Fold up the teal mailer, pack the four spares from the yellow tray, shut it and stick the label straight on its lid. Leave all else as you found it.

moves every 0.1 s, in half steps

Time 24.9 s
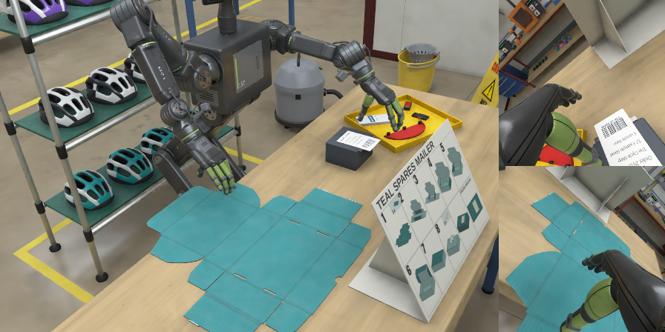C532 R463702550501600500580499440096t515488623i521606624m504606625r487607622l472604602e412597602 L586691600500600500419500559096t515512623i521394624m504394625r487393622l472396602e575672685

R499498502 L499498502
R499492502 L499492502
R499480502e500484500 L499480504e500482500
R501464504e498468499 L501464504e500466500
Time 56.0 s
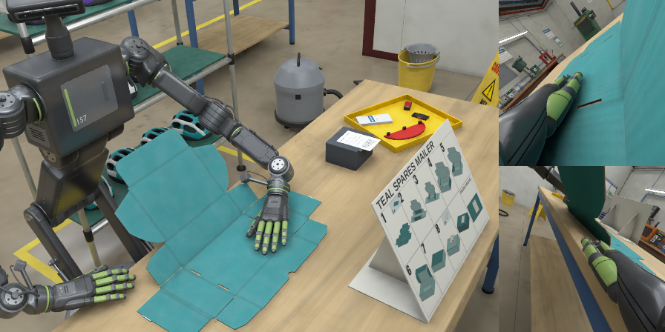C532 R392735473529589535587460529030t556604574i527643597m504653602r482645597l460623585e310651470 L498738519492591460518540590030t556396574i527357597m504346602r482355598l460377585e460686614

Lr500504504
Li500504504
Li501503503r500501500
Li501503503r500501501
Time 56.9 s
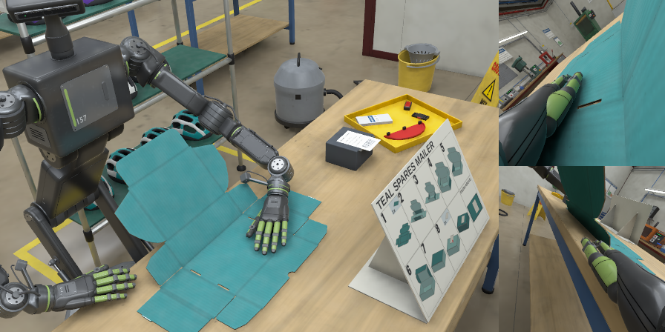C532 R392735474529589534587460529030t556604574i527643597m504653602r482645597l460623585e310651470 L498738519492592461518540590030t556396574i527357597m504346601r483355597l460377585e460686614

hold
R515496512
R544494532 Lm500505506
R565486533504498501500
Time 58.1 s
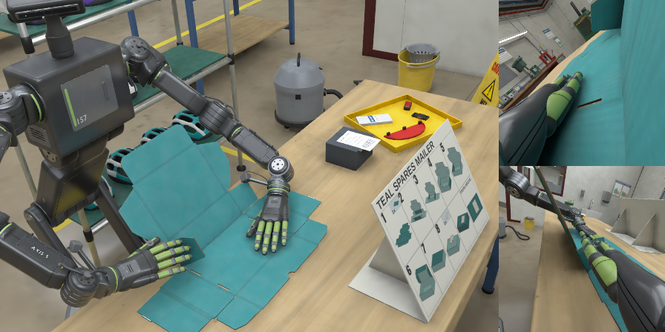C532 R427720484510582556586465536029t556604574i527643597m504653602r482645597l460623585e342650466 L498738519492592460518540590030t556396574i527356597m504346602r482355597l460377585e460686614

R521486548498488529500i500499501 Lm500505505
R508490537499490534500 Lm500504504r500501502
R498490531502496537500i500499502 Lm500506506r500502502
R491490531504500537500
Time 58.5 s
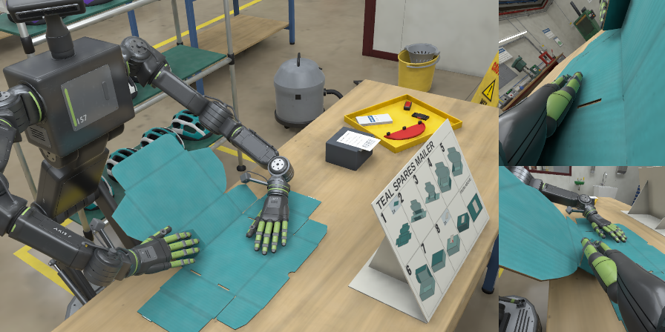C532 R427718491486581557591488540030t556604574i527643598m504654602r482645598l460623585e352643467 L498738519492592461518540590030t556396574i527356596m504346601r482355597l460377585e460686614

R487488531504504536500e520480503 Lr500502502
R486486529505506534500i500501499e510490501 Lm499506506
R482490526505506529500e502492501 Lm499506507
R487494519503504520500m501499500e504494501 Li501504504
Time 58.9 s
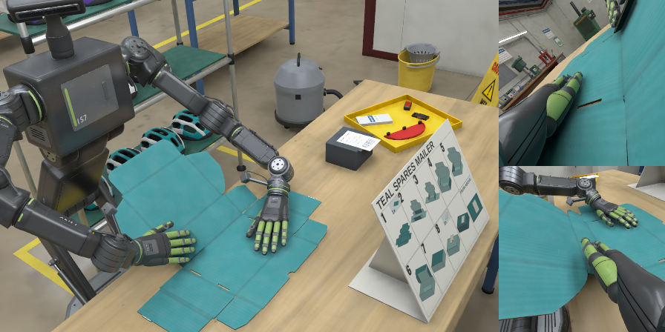C532 R424715497471574560593507537030t556604574i527643597m504654601r482645598l460623585e354639467 L498738519492592461518540590030t556396574i527356597m504346601r482355597l460377585e460686614

R492498510 Lr500502503
Lm500507507
hold
R501500496499498496500
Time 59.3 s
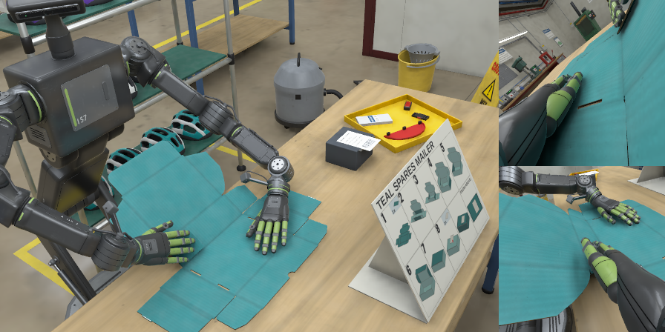C532 R423715498469573561593509536030t556604574i527643597m505654601r482645597l460623585e354639467 L498738519492592460518540590029t556396574i527357597m504347602r482355598l460377585e460686614

R507504486498494482500 Li500504504r500503502
R512506479495494471500
R512508477495496466500 Lr500502501
R511508474494498464500 Li500503504r500502502
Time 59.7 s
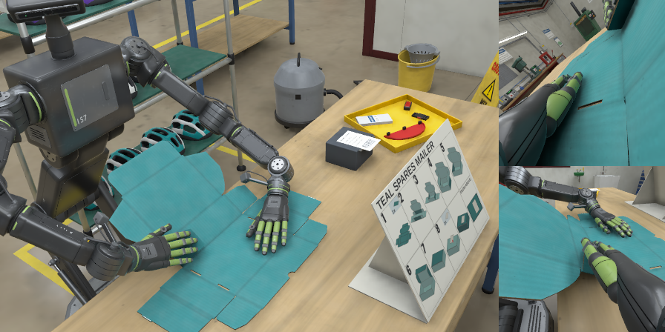C532 R426717493483580558591490540030t556604574i527643597m505654601r482645597l460623585e351644466 L498738519492591460518540590029t556396574i527358597m504347602r482356598l460377585e460686614

R510508472495498466500 Lr500503503
R508498471496502469500m499499502
R500478470498506470500m499500501 Li500503503m500505506
R490456469499508474500
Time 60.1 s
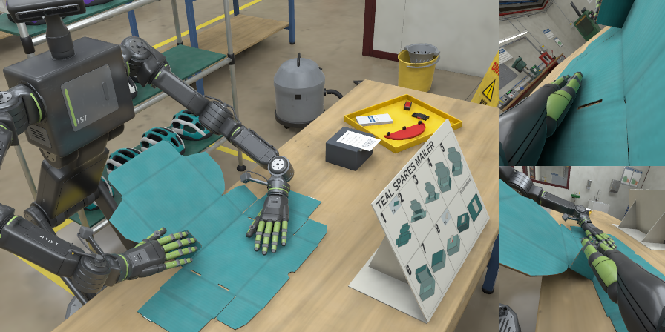C532 R428716486502583556588472539030t556604574i527643597m504653602r482645597l460623585e345648466 L498738519492591460518540590029t556396574i527357598m504347602r482356598l460377585e460686614

R479444463500506481500
R480450465502504488500 Li500502503r500503504
R489474483 Lm500505505
Lr501502503
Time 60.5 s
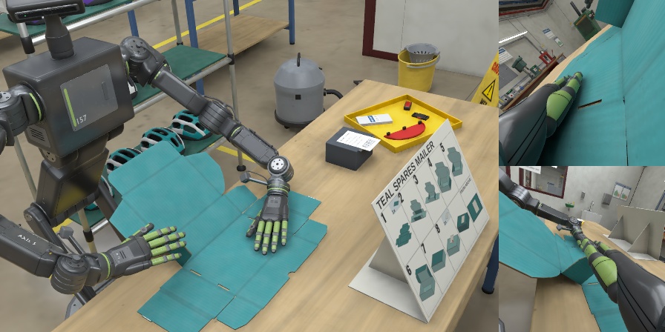C532 R425707480512582556586463536030t556604574i527643597m504654602r482645597l460623585e337646465 L498738519492592460518540590030t556396574i527357597m504347602r482356598l460377585e460686614

Li500502502r501501502
hold
Li500501501r500501502
R502498501 L498508506i500502502r500501501
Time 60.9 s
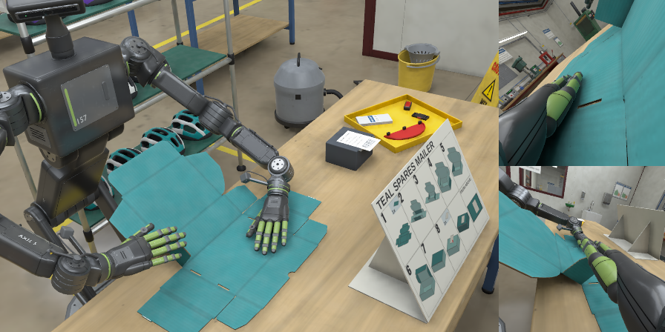C532 R425707480512582556586463536030t556604574i527643597m504654602r482645597l460623585e337646465 L498738519492592460518540590030t556396574i527356597m504346602r483355598l460377585e460686614

R524498475 L505490521
R550500443498502499500 L514468543
R565502449491504497500 L527466573e525486568
R568506471482508491500 L532476594i500499499m500499499r499497496
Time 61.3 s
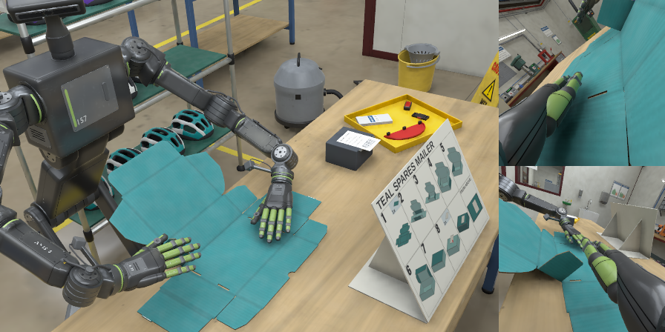C532 R434708470514583554586463535030t556604574i527643597m504654602r482645597l460623585e348649466 L501733528493593463518538591027t556396574i527358599m504351607r483358602l460377585e463685623

R562510486475510487500 L537484606i500498498m500496496
R558514491472512484500 L539484605m500496495
R560516494470514483500 L536488602499500502500m500497497
R563518497472514484500 L527492597
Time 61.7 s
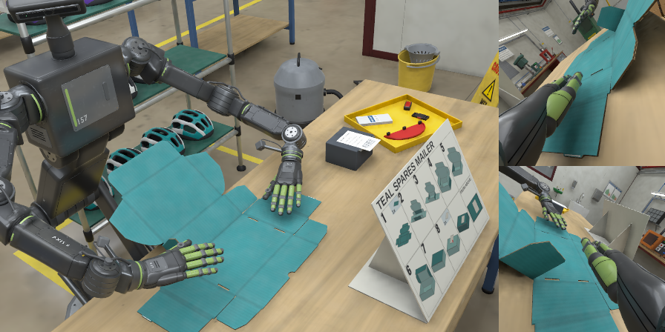C532 R450712467529590533585460535030t556604574i527643597m504654602r482645597l460623585e354650468 L510730554492592463518538591030t556396574i527356597m504347602r482358601l460377585e465683639

R562520499474512484500 L493496593496496505500m500499499e486498580
R556528503475510487500 L453496590492490510500e467502611
R543548515484508492500 L433496589493488513500e456500618
R530570530493504495500 L428496583492488512500e451494610
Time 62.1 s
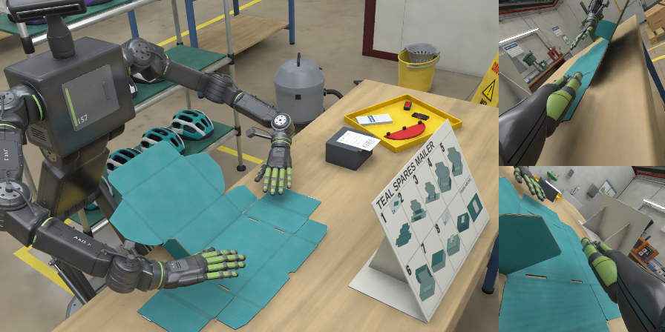C532 R462722468537591518584459536030t556604574i527643597m504654602r482645597l460623585e360655471 L500730573489590458509543590030t556396574i527356597m504347602r482358601l460377585e458683662

R516576531 L424502577492490510500
R509566522 L421508572495494509500
R500550513 L422522564498496506500
R494532506 L427536551
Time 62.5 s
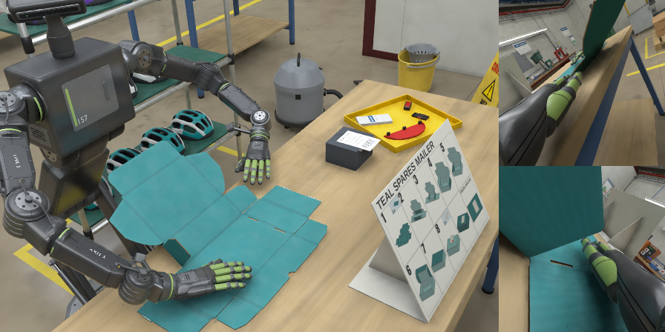C532 R464734472537591517584459536030t556604574i527643597m504654602r482645597l460623585e365666476 L486732587487588454503547588030t556396574i527356597m504346602r482358601l460377585e446679682

R490524503 L451528529
R492524504 L481510510
R496518501
Rm501499501r500500499 L498500499
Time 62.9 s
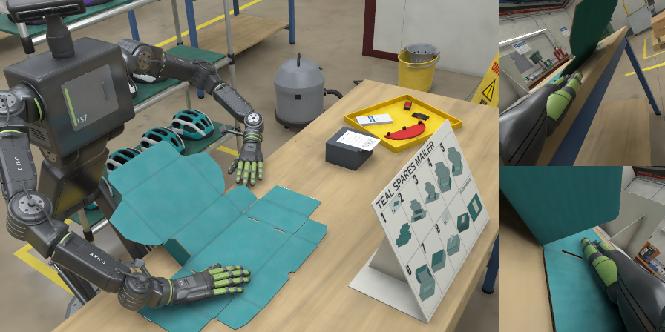C532 R463739473539590517583457535032t556604574i527645595m504655600r482646596l460623585e365669478 L480736590487588454502547588030t556396574i527356597m504346602r482358601l460377585e442679685

R496506501t501500500
Ri500498502r500499501
Rt499500501i500498503m501497503r500498502 L497498497
Ri500497503 L487498472e508504490
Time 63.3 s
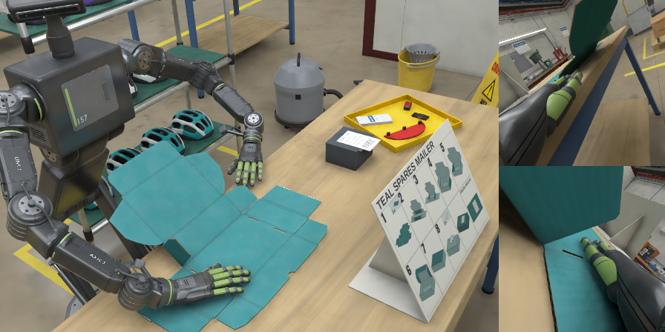C532 R463739473539590518583457535031t557604574i527645595m504655600r482646595l460623585e365670478 L479736590487588454502546589030t556396574i527356597m504346602r482358601l460377585e442679685

Rm500496504r500498503 L472498441e514512477
Ri499497503r500498503 L491482442503506510500e530512464
L523462459505514523500e548504449
Ri500497504m501497504r500497503 L538446465509516529500
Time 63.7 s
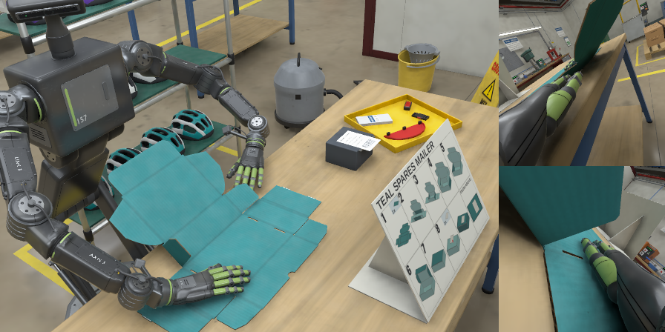C532 R463738473539590518583457535031t555604574i527644596m504654600r482646596l460623585e365670478 L480731579474587458503544590030t556396574i527356597m505347602r482358601l460377585e449681678

L532440456510516531500
Rm501496505r500497503 L515448440505514527500
R494506500i500496504 L497458425503514520500
Rm501496505 L476468424508514513500
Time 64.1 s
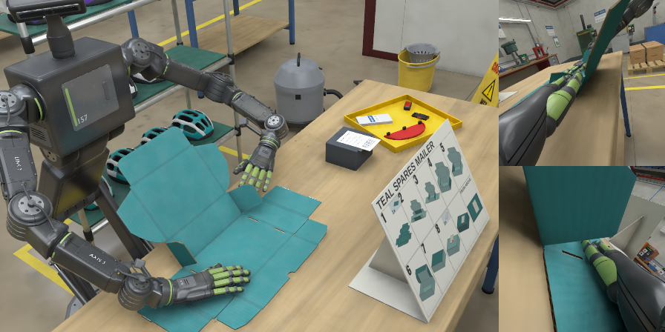C532 R464738473540590518583457535030t555604575i527644596m504654601r482645597l460623585e365670478 L481721565454582467506540591029t556396574i527356597m504348603r482358601l460377585e459682661

L463478432516514508500m501498498
Ri499497504m501496505r500498503 L462486452525514507500
L465490473531512509500i500499499
Rm500497504 L469490487532508511500
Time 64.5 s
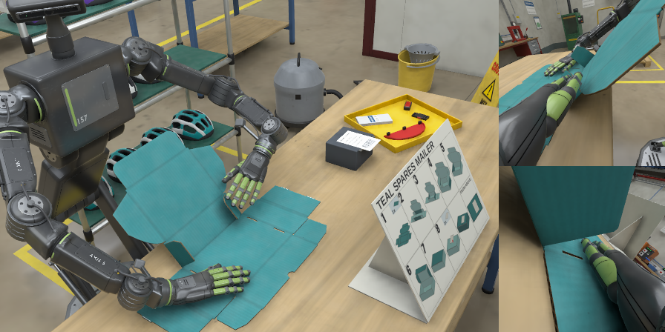C532 R463738473540590518583457535030t555604575i527644597m505654601r482645597l460623585e365670478 L473719557445583488512522597031t556396574i527355596m504346601r482358601l460377585e465681649

Rm500497503 L472490494532504511500i501499499m500501501
Rr500498502 L475488498533498514500
Rm500496504 L477486498533494516500i500500499
Rm500496505 L478488501529494514500e512484483
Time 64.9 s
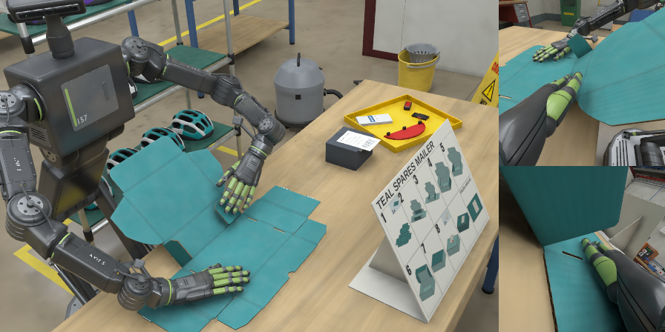C532 R463738473540590518583456535030t555604575i527643597m504653603r482645598l460623585e365670477 L469717557437578505510502599031t556396574i527355595m505346601r482358601l460377585e468677644

Ri499497503m500496504r500498502 L480490503525496513500e511484487
Rm500497502 L486494504516498508500i500499498r500497496
Ri499498501 Li500499498
Ri499498502m500497502r500499501 Li500499498
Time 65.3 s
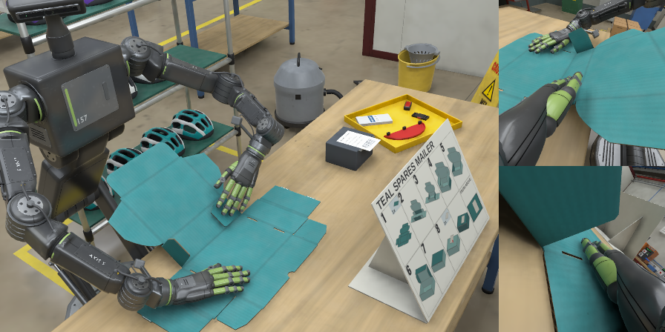C532 R463738473540590518583456535029t555604575i527643597m504653603r482644598l460623585e365670477 L466715557432573512508490599029t556396574i526358599m505347602r482357600l460377585e469675643

Rm500497501 Lr501498497
Ri500497503m500498500 L504502501489502494500r501498496
Ri500498502m500499500 L513506500476506489500r501497496
Rm500497501 L521508501471506487500r500497495
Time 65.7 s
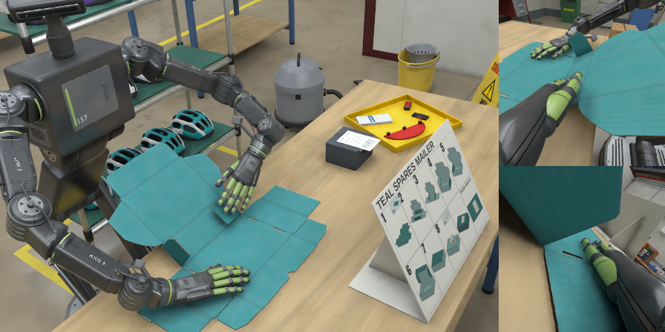C532 R463738473540590518583457535030t555604575i526644596m504654600r482645597l460623585e365670478 L468717557437577505510501599029t556396574i526359600m505347602r483357600l460377585e468676644

Ri500497503m500500499 L523510502469504485500
Ri500496504 L523508502469502485500r499497496
Rm500498503 L520504503469500485500
Rt501500499 L522486510471496487500
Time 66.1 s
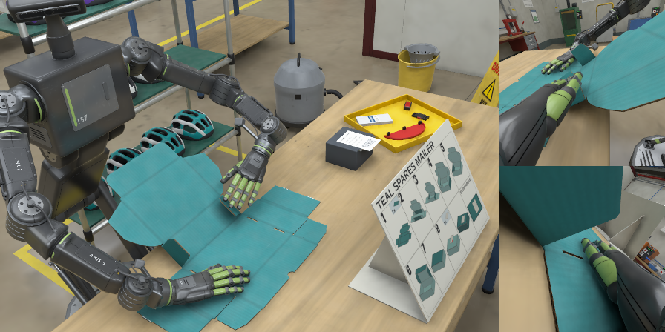C532 R463738473539590518583457535030t555604575i527644596m504654600r482645597l460623585e365669478 L474718557446583487512524596029t556396574i526359600m504347602r483356599l460377585e466679649

Ri500496505m500497504 L524466517474494491500
Rm500497504 L529452527479494493500
Rm500500501 L532446535484494497500
Rt500500501m500499501r500497503 L523460525492496499500
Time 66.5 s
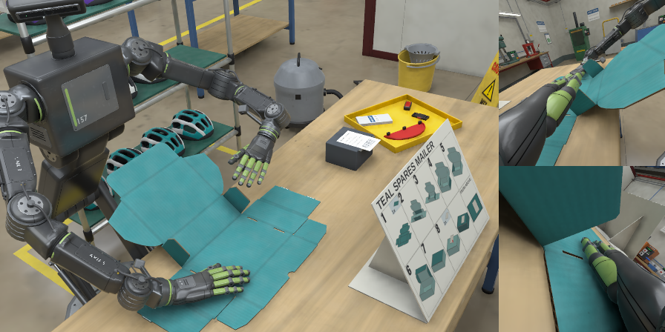C532 R463738473539590518583457535030t556604574i527644596m504654600r482645597l460623585e365669478 L481708563451582472509537592029t556396574i526359600m504347602r483356599l460377585e464678657

Rm500498503
L499496502
Rr500497503 L498498499r500498497
Rm500496505r500497504 Lr500498498
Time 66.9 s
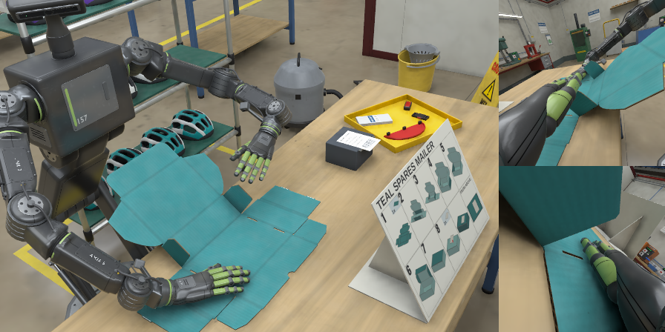C532 R463738473540590518583457535030t556604575i527644596m504654601r482645597l460623585e365670478 L481707563451582472509537592029t556396574i526359600m504347602r483356600l460377585e464677658

Lr500497497
R496490501 L493490491
R497452503 L475472468503498499500r500498497
R499416502r500499501 L461462454509494499500r500500499e515482488
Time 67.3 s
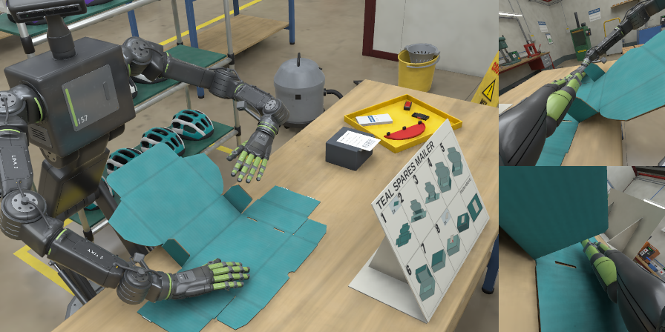C532 R463734473538591517583458536027t556604575i526640600m504651605r482642600l460623585e363666475 L479705560451582472509536593029t556396574i526359600m504347602r482354596l460377585e465677657

R501398503i500502498m500502498r500502498 L456474461520488498500r500501501
R499398504i500503497m500503497r500503497 L457486472525484496500
R495398502i500503497 L460490475527484495500
R494414500i500502498 L462488476529484495500
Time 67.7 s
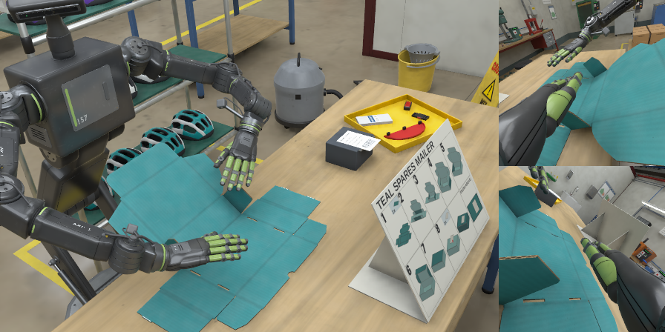C532 R463712473538591517584459536029t556604575i527643598m504653603r482645598l460623585e358650469 L470701553455588483499519598029t556396574i526359600m504347602r483355597l460377585e468671655

R496454501m500500499r500501499 L463488474529482495500
R497488501r500501498 L463490472527482495500
L464490470527482497500
L463490472529482497500
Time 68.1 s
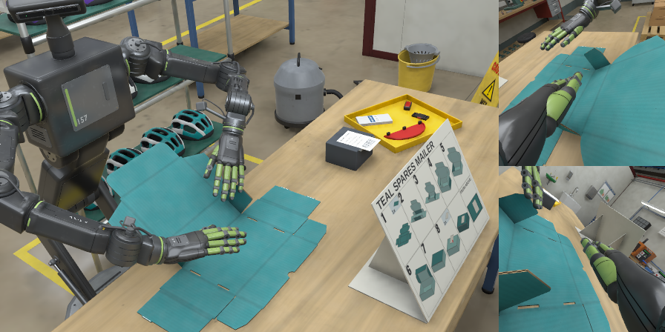C532 R463707473538591517584459536030t556604575i527644597m504653602r482644599l460623585e357646468 L462699546459591499485495599029t556396574i526359600m504347602r483355597l460377585e472667647

Rr500501498 L463490474529482495500
L460498475525484494500
L461516480520488497500
Rr500502497 L459540483513492498500
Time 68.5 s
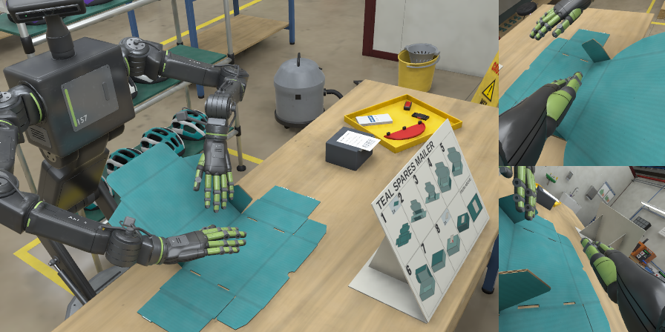C532 R463707473538591517584459536030t556604575i527644597m504653602r483643600l460623585e357646468 L455700542461592510474479594029t556396574i526359600m504347602r483355597l460377585e474665635

L457564491
L461568497
L477538500
hold
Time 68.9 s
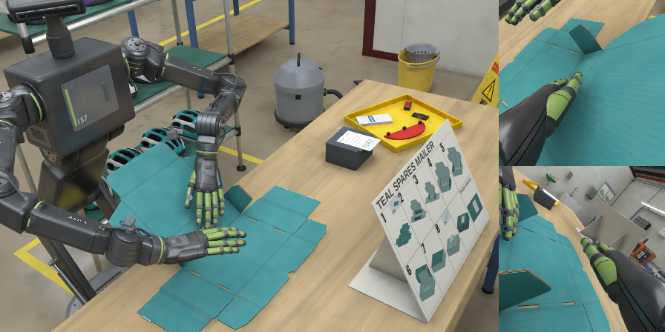C532 R463707473538591517584459536030t556604575i527644597m504653602r483642601l460623585e357646468 L447713540462592512473477593029t556396574i526359600m504347602r483355597l460377585e472671633

hold
L499498504
Le503494499
R497496503 L499498502
hold
